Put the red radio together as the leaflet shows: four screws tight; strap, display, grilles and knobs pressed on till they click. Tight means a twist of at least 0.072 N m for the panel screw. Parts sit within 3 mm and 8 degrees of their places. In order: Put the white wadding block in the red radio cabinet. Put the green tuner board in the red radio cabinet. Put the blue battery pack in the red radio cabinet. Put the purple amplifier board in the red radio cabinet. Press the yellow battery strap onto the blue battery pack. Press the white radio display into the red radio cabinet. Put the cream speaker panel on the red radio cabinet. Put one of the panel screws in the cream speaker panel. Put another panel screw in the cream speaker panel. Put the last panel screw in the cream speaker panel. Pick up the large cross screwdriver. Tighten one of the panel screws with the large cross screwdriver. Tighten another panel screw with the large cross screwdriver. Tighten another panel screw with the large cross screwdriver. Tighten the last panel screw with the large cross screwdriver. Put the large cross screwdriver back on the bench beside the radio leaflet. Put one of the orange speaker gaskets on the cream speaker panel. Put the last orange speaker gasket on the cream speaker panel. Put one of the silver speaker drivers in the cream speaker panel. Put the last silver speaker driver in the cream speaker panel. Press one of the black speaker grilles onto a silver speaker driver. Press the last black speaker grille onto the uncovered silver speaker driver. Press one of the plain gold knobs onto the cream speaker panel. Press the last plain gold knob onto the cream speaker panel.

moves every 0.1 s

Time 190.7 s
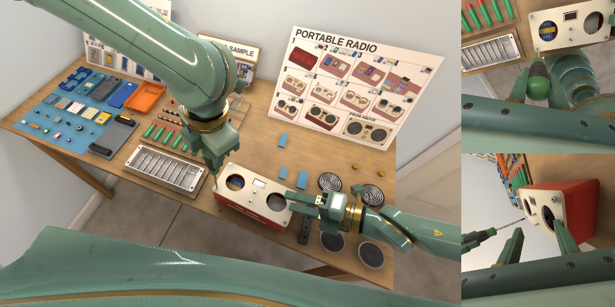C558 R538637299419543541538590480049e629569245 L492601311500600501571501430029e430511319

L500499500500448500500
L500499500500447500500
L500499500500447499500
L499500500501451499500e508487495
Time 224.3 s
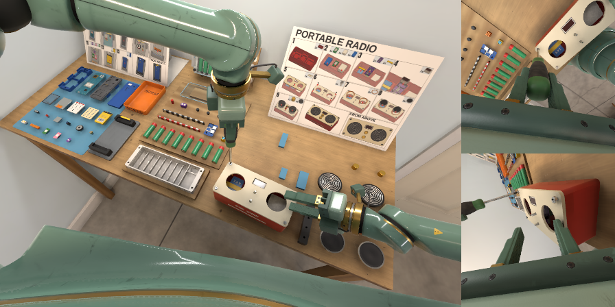C558 R538637299419543541538590480049e630568245 L501603331499600501494501400029e433528324

L501503502500553499500
L501503502500553500500
L502503501500553499500
L502503501500554499500
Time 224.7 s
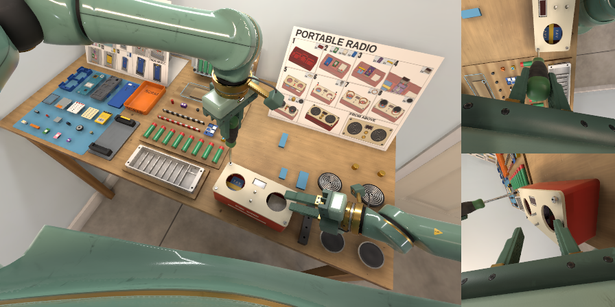C558 R538637299419543541538590480049e630568245 L501603331499600501424499435029e432535324

L502503501500554499500
L502503501500553499500
L502503501500553498500
L502503500500553498500
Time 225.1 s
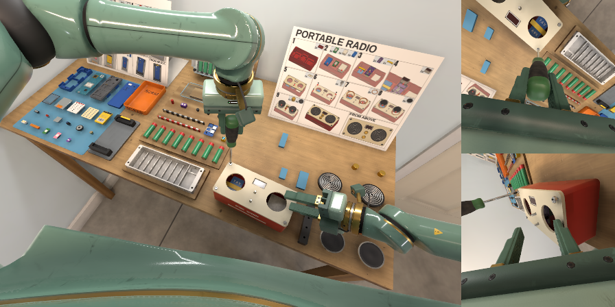C558 R538637299419543541538590480049e630568245 L501603332498600500401498510029e431541324

L502503500500553498500
L502502500500553498500
L502502500500554498500
L502502499500550498500
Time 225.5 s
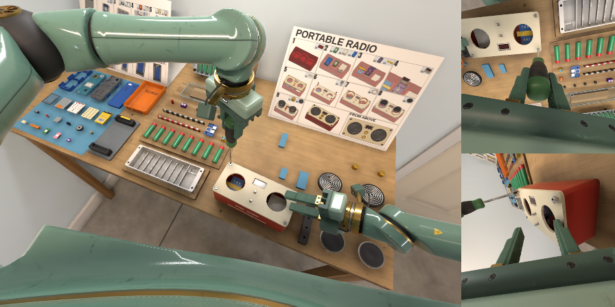C558 R538637299419543541538590480049e630568245 L502603331498600501438499578029e431547323

L502497500500531498500
L502492500500507498500
L501493500500480498500
L500497500500458499500
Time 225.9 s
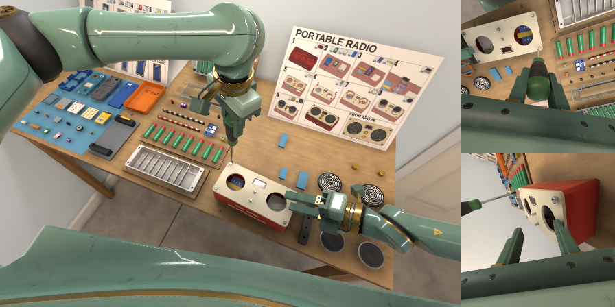C558 R538637299419543541538590480049e630568245 L502601331500600501434500575029e430547323

L500499500500449500500
L500500500499448500500
L500500500499448500500
L499499500500448500500
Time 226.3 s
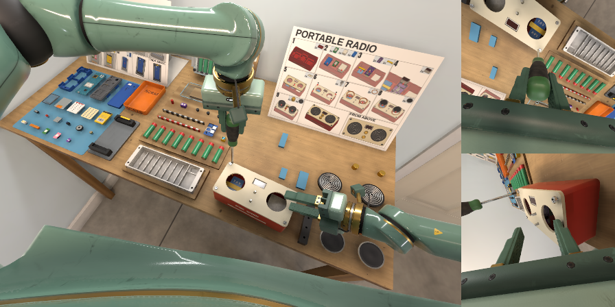C558 R538637299419543541538590480049e630568245 L502601331500600500400500504029e431540324

L499499500500447500500
L500500500500448500500
L500500500500448500500
L500499500500447500500
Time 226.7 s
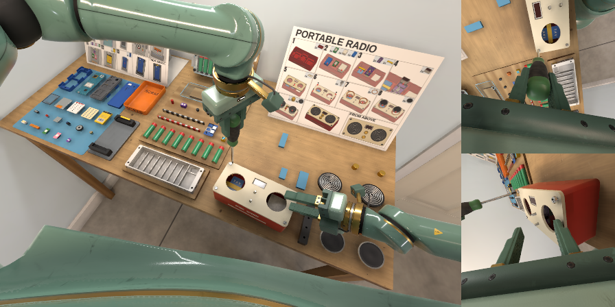C558 R538637299419543541538590480049e629568245 L502601331500600501427501431029e432534324

L499499499500447500500
L499500500500448500500
L499500500500448499500
L500499500500448499500
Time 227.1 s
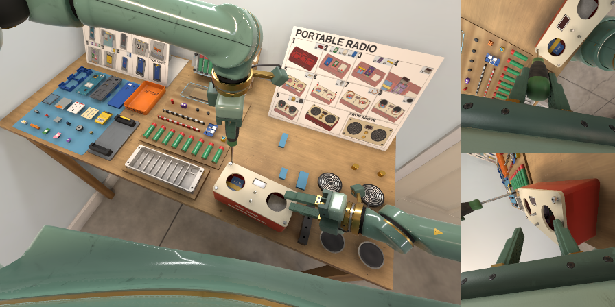C558 R538637299419543541538590480049e630568245 L502601331500600501499501400029e433527323

L500499500500447500500
L499500500499447500500
L499500500499447500500
L499499500500447500500
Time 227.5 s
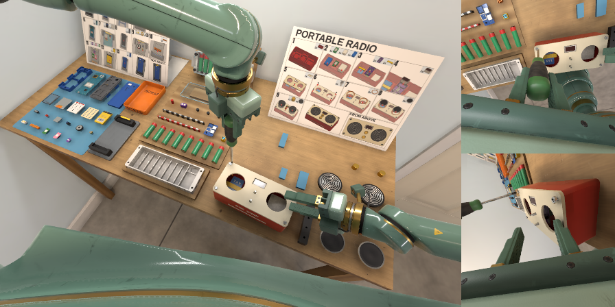C558 R538637299419543541538590480049e630568245 L502601331500600500572500430029e435520322

L500499500500447500500
L500500499500448500500
L499500500500448500500
L499499500500448500500
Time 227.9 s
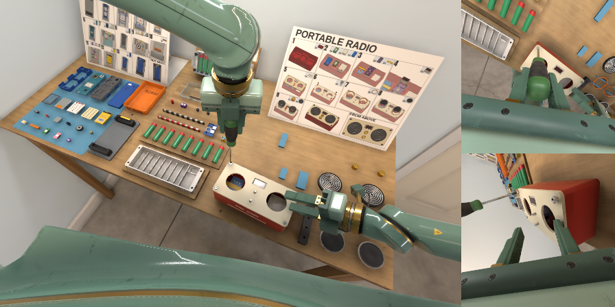C558 R538637299419543541538590480049e629569245 L502601331500600500600500503029e439513321

L499499500500448500500
L499500500501451500500
L500500500501470500500
L500499500500490500500
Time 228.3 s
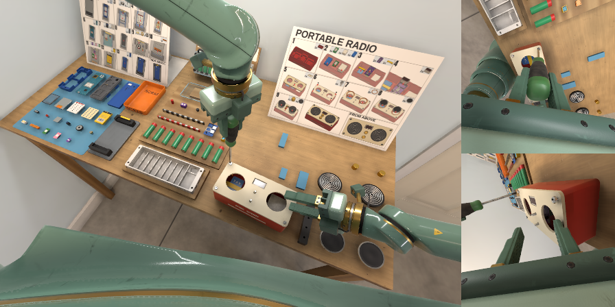C558 R538637299419543541538590480049e629569245 L502601331500600501583500556029e443507318

hold
hold
L501501500
L501503500
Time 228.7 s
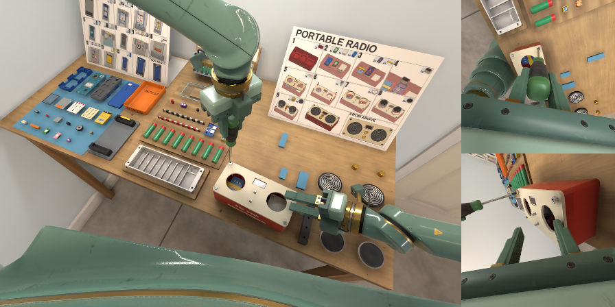C558 R538637299419543541538590480049e630568245 L502602331500600501582500557029e443507318

L501506500
L500507500500503500500
L499505499500522500500
L499503499499542500500
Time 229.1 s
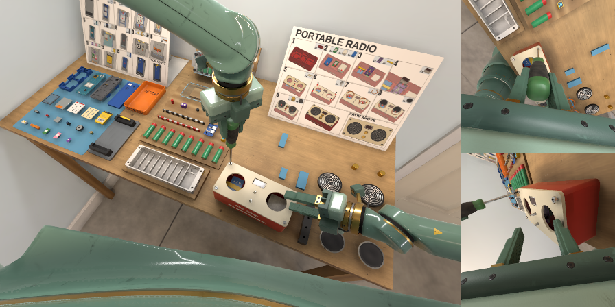C558 R538637299419543541538590480049e629569245 L502603331500600501593500537029e443509319

L499503500499551500500
L499503500499553500500
L499503500499554500500
L499503501499554500500
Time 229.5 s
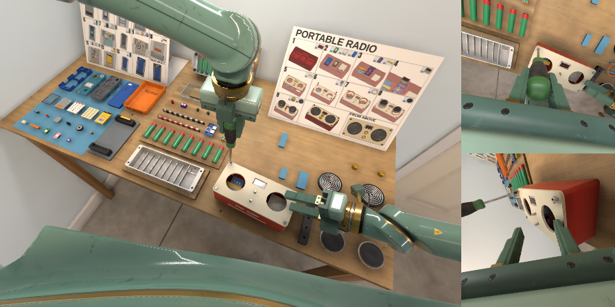C558 R538637299419543541538590480049e630568245 L501603331500600501591501459029e438516322

L499503501499553500500
L499503501499553500500
L500503501500553500500
L500503501500553500500
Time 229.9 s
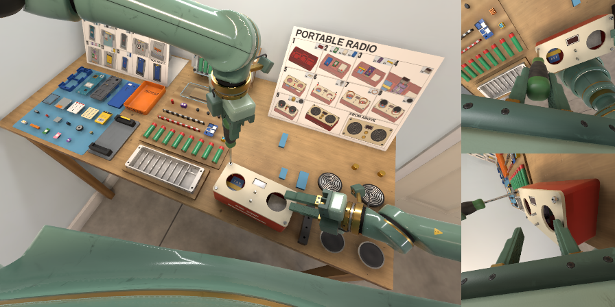C558 R538637299419543541538590480049e630568245 L501603331499600501534501406029e434524323

L500503501500553500500
L500503502499553499500
L501503502499553499500
L501503501500553499500e498515501
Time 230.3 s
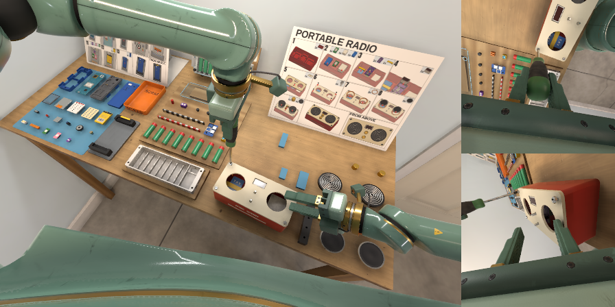C558 R538637299419543541538590480049e630568245 L501603332499600500456500410029e432531324

L502503501500553499500
L502503501500553499500
L502503500500553499500
L502503500500553498500
